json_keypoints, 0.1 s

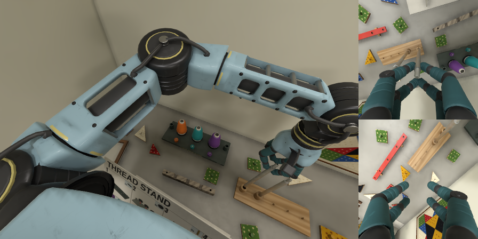R 403 -344 280, 0 0 -100, 74 67 0, 35, tips 19 -26 131, 19 26 131, -19 26 131, -19 -26 131. L 385 -127 247, 0 -1 -100, 27 96 -1, 5, tips 19 10 130, 19 -11 131, -19 -5 130, -19 5 130. Base. Head 28 50. Camera 121 34 632, 56 30 -77, 47 -88 0
{"right": {"points": [402.9, -343.8, 399.7, 382.6, -362.5, 279.7, 423.4, -325.2, 279.8], "thumb": [18.7, -25.8, 131.3], "index": [18.6, 25.7, 131.0], "middle": [-18.6, 25.6, 131.0], "ring": [-18.6, -25.8, 130.9]}, "left": {"points": [385.4, -126.0, 366.9, 388.8, -114.8, 246.8, 382.2, -138.7, 246.9], "thumb": [18.5, 9.7, 130.4], "index": [18.6, -11.3, 131.5], "middle": [-18.6, -4.7, 129.8], "ring": [-18.6, 4.9, 129.7]}, "base": [0.0, 0.0, 0.000], "head": [0.492, 0.876]}

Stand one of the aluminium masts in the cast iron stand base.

{"right": {"points": [403.0, -343.7, 399.7, 382.7, -362.5, 279.8, 423.4, -325.4, 279.7], "thumb": [18.7, -25.7, 131.4], "index": [18.6, 25.8, 131.2], "middle": [-18.6, 26.2, 131.1], "ring": [-18.6, -25.9, 131.2]}, "left": {"points": [386.0, -125.9, 373.3, 388.7, -117.0, 253.2, 383.3, -136.2, 253.3], "thumb": [18.5, -14.3, 116.7], "index": [18.6, 26.3, 105.6], "middle": [-18.6, 26.3, 106.8], "ring": [-18.6, -25.7, 107.0]}, "base": [-0.1, -0.1, 0.000], "head": [0.489, 0.876]}
